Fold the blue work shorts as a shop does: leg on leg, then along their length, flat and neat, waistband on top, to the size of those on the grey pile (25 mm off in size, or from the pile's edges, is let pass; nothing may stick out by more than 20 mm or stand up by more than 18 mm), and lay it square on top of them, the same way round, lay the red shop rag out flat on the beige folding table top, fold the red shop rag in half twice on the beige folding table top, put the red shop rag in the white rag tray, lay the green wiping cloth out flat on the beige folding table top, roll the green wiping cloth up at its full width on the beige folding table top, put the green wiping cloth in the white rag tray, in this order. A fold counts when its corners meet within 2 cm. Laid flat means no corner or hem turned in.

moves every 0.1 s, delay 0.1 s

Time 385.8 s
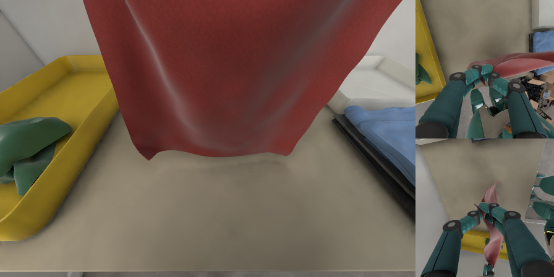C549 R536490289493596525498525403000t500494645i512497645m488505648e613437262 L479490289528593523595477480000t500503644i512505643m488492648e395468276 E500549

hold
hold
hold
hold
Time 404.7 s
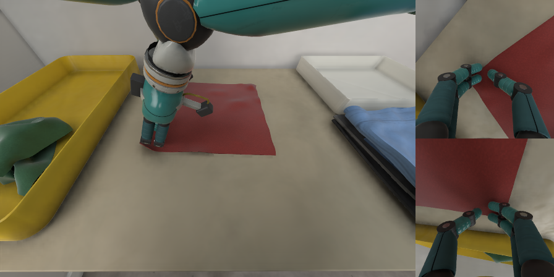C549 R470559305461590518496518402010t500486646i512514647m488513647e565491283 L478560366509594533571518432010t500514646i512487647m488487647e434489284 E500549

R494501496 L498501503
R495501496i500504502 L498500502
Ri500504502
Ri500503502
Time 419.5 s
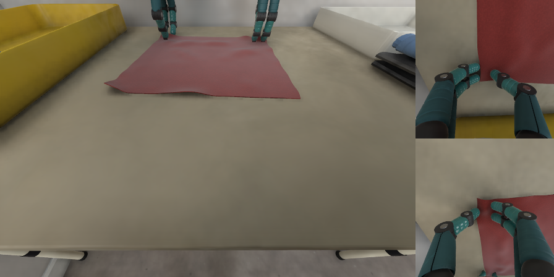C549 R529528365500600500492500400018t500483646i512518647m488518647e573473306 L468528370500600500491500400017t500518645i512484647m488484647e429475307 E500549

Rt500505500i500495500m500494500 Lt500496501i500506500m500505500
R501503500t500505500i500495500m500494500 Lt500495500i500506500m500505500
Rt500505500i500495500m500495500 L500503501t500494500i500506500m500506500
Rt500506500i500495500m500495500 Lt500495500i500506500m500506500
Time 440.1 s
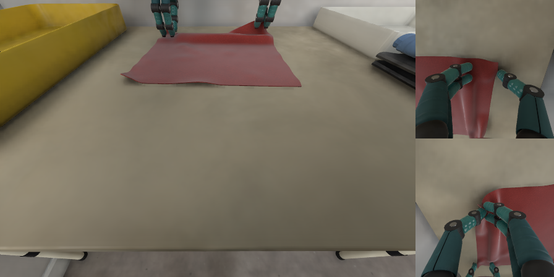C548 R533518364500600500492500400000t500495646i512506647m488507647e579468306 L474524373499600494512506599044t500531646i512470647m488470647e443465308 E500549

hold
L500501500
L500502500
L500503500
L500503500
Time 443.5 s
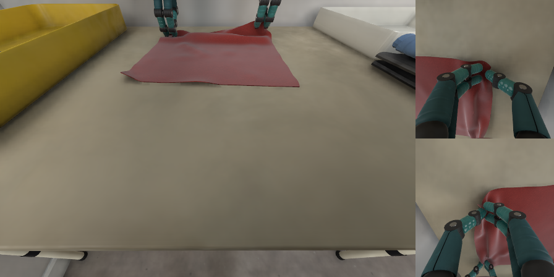C548 R533518364500600500492500400000t500495646i512506647m488507647e579468306 L474526373499600491511509599005t500510643i512488645m488488645e449464308 E500549

Li500498501
Lt500502501i500501500m500501500
Lt500495498i500506498m500505498
Lt500488495i500511496m500511496
Lt500485493i500513495m500513495
hold
Li500512495
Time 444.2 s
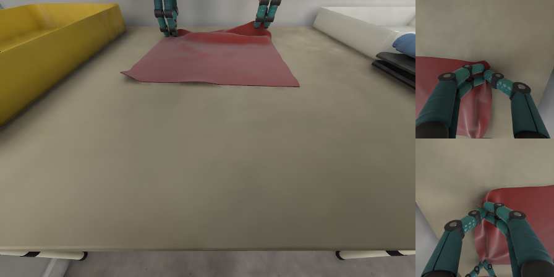C548 R533518364500600500492500400000t500495646i512506647m488507647e579468306 L474526373499600491511509599000t500507642i512491644m488493644e449464308 E500549

Lt500487494i500512496m500509496
hold
L499504500
Lt500486493m500510496
hold
L500504500
Li500511496
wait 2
L500500500i500511495
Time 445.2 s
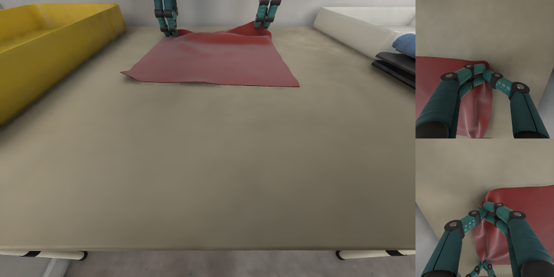C548 R533518364500600500492500400000t500495646i512506647m488507647e579468306 L474526373499600491511509599000t500506643i512494644m488493644e449464308 E500549

L500500499501500500500
L500497498502500500500t500486493m500511496
L499494497503500500500
L499491497503500499500m500512495
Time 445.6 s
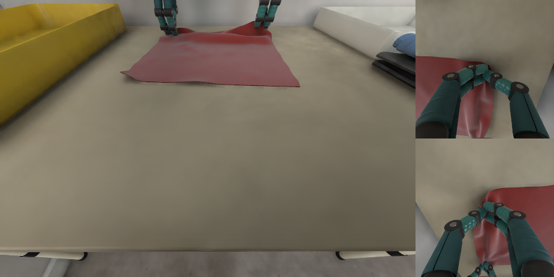C548 R533518364500600500492500400000t500495646i512506647m488507647e579468306 L474525372499600493511507599000t500505643i512497643m488493644e445465308 E500549

L499490496503500499500t500486493i500508497
L499491496503499499500t500486492
L499493496502499500500i500509496
L499494498501500500500t500485492m500513495
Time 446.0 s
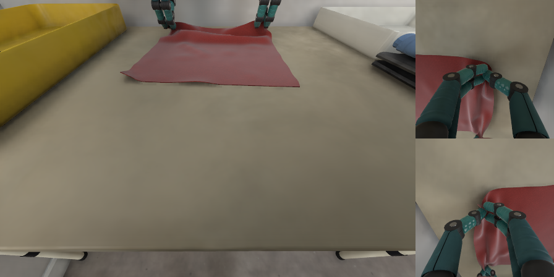C548 R533518364500600500492500400000t500495646i512506647m488507647e579468306 L474521371500600498510502599000t500505643i512497644m488493645e436465308 E500549

L500495499501500500500
hold
L500500499i500510496
Lm500514494
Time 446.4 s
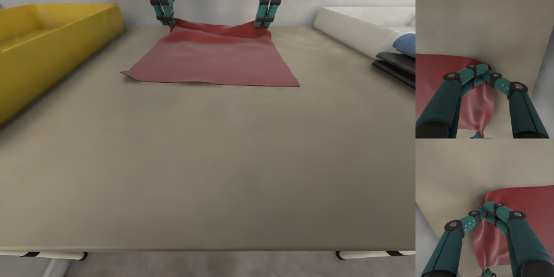C548 R533518364500600500492500400000t500495646i512506647m488507647e579468306 L474519370499600499510501600000t500505643i512497644m488493645e434465308 E500549

hold
R500499500 L500499500t500484491i500510495
R500496498 L500496499
R500491496 L500491497501500499500
R500487495501501500500 L500486494
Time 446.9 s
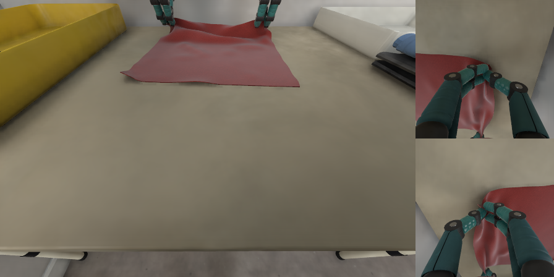C548 R533518363500600500492500400000t500495646i512506647m488507647e579468306 L474519370500600499510501600000t500505643i512498644m488493645e433465308 E500549

R499484493 L500483492501500500500
R499482491501501500500 L500481490501501500500
R499482490501501500500 L499481489502501500500
R499484489501501500500 L499483488m500514494
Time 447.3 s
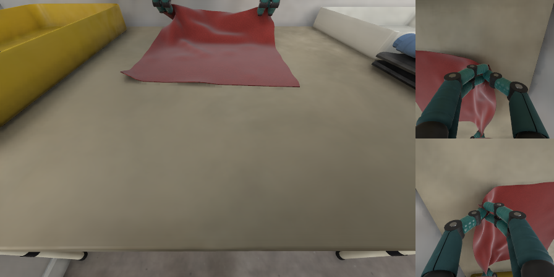C548 R532511360500600502491502400000t500495646i512506647m488507647e582466305 L474511367500600502510498599000t500504643i512500643m488494645e428463307 E500549

R498486487501501500500 L499485487501500499500
R498487486502500500500e511491497 L499487485501500499500
R498488484e513486497 L498488484502499500500t500487493
R498489482502500500500 L498489482502499500500m500513494e483496496
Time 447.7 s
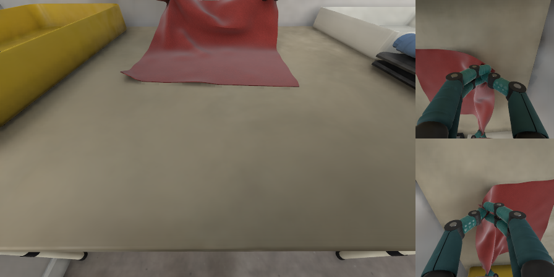C548 R532504355500600504490504401000t500495646i512506647m488507647e586463304 L474504361501600504511496599000t500501642i512503642m488495645e421462306 E500549

R498490480502500500500e513490495 L498490480502500499500
R499490479502499500500e513486495 L498490478502500499500t500488493i500506497
R499492478 L499493477501500500500m500514493e484496495
R498495478501500500500 L499496477501500500500e484492494
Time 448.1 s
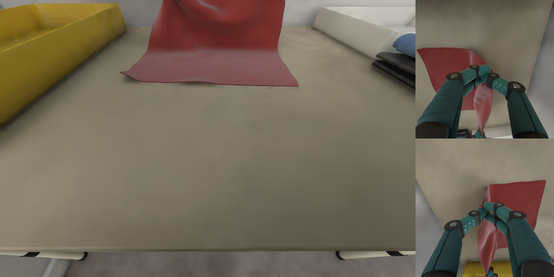C548 R531499346500600508490508401000t500495646i512506647m488507647e592457302 L473500352501600509510491599000t500500642i512503642m488495645e414460304 E500549

R498497480502500500500 L498497478502500500500
R498500480502500500500 L497500478502499500500
R498504480502499499500 L498504478501499499500
R499505480502499499500 L498505479502499499500
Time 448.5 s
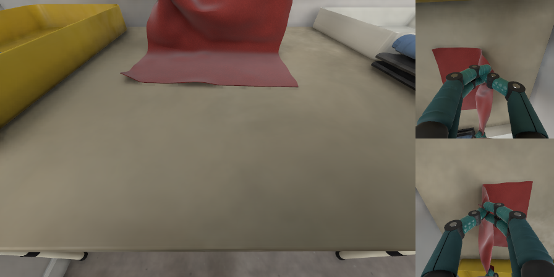C548 R530498337500599511491511401000t500495646i512506647m488507647e596457301 L472499342501599512509488599000t500499641i512503642m488495645e407459301 E500549

R499508479502500500500 L498507479
R499509479502500500500 L498508479502500500500
R499510480502499500500 L499510479502500500500
R498511482 L499511480501499500500
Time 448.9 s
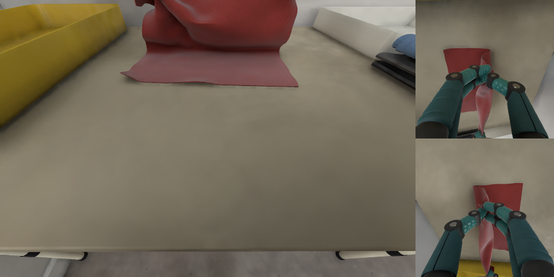C548 R530501328501599515492515401000t500495646i512506647m488507647e599459299 L471502333502599515508485598000t500499641i512503642m488495645e402461298 E500549

R498511483501500500500 L498512481501499500500
R499513483502500500500 L498514483502500500500
R499515483 L499515485
R499515485501500500500 L499515486501500500500
